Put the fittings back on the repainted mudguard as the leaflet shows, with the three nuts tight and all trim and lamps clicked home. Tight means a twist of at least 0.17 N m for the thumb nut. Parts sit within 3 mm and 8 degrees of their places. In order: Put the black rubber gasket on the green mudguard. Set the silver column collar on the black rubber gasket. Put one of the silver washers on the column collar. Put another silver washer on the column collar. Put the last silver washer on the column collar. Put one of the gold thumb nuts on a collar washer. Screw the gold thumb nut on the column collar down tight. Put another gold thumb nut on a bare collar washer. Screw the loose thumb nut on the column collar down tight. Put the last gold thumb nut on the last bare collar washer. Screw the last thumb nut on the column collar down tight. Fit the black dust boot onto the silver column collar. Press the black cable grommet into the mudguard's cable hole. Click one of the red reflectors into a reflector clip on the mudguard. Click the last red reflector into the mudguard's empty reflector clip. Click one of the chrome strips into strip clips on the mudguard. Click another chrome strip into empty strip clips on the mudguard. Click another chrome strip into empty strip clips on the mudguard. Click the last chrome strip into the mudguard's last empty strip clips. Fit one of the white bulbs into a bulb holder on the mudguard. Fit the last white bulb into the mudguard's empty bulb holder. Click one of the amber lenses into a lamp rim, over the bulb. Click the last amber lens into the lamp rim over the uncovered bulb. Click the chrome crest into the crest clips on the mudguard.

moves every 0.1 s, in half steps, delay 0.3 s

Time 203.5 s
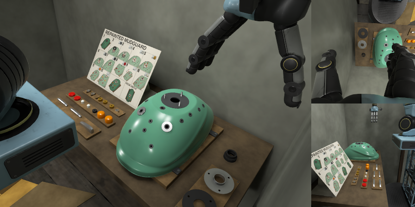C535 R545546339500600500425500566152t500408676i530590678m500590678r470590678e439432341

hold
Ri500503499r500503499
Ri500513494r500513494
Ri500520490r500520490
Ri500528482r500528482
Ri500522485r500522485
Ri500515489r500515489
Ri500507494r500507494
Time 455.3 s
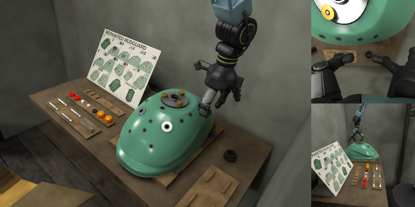C535 R560612399499600499568501573046t500464658i530624657m500534660r470624657e500451364

R558576476500510498500
R547570481500508498500
R536562488501506496500
R523546493501504496500
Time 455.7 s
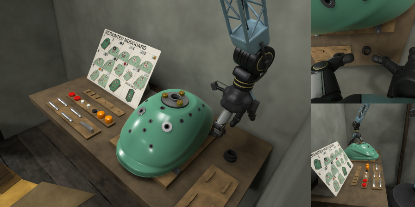C535 R576628394499600500574501567046t500464658i530624657m500534660r470624657e508471361

R509532496
R502518500
hold
hold
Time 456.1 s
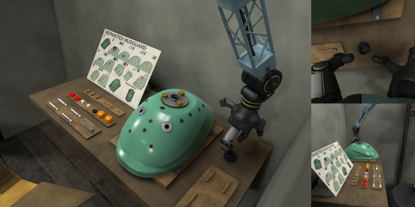C535 R584641390499600500577501564046t500464658i530624657m500534660r470624657e511487359

hold
R500526502500502500500
R501550504
R501548504
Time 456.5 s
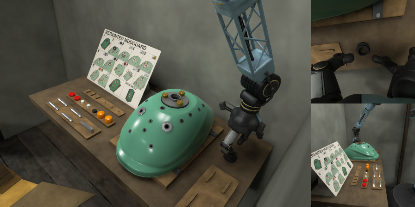C535 R584643390500600500577500564046t500464658i530624657m500534660r470624657e512489359

R501524504
R498508500
hold
hold
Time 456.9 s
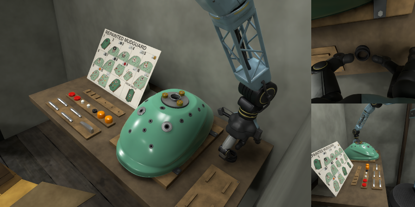C535 R584651391500600500578501563046t500464658i530624657m500534660r470624657e512497360

Rm500498500
R500500500t500504500m500495500
hold
R500500500m500495500
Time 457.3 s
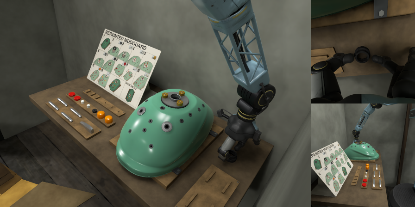C535 R584652391500600500578500563046t500464658i530624657m500534660r470624657e512498360

Rt500505500m500495500
Rt500505500m500495500
Rm500495500
Rt500499500m500499499
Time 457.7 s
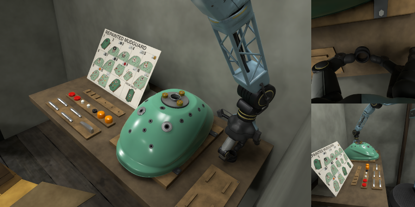C535 R584652391500600500578500563037t500467658i530624657m500528660r470624657e512499360

Rt500501499i500497503m500496498r500497503
Ri500495505m500495497r500495505
R500498500t500503499i500493506r500493506
R500488500t500503499i500492506m500495499r500492506
R498476500
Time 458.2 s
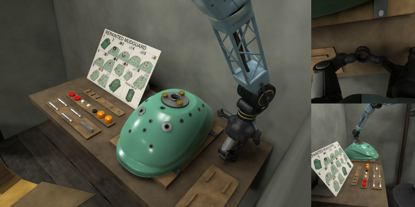C535 R584652391500600500578500563033t500469658i530624657m500526660r470624657e512498360

R495464503t500504499i500493505m500495499r500493505
R489452505t500505498i500492505m500494498r500492505
R479434509t500506498i500492505m500493497r500492505
R468418513i500492505m500492497r500492505
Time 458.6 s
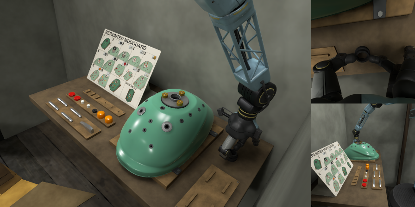C535 R584650391500600500578500563031t500470658i530615664m500524660r470615664e512496360

R459410518i500492505r500492505
R452410521i500492505r500492505
R448410524i500492504r500492504
R442412524
